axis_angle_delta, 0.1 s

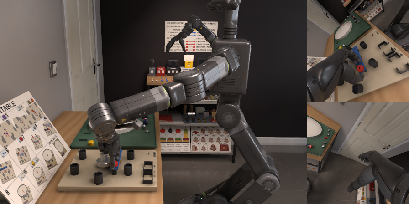R 306 -329 353, 0 0 -100, 100 0 0, 96, tips 15 -12 123, 21 106 124, 4 106 125, -13 107 122, -28 104 102. L 362 616 72, 0 0 -100, -27 96 0, 40, tips 15 -19 124, 24 -74 126, 7 -74 125, -10 -40 66, -22 -39 60. Base. Camera 40 1368 524, 23 -93 -28, -97 -24 1

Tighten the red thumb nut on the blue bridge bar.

right position: -0.1 0.0 0.0; rotation: -0.05 -0.98 -0.18 0.1
left position: 0.0 0.0 0.2; rotation: 0.00 0.00 1.00 14.0; gripper: 4.0; thumb: 0.0 0.0 0.0; index: 0.0 0.0 0.0; middle: 0.0 0.0 0.0; ring: 0.0 0.0 0.0; little: 0.0 0.0 0.0
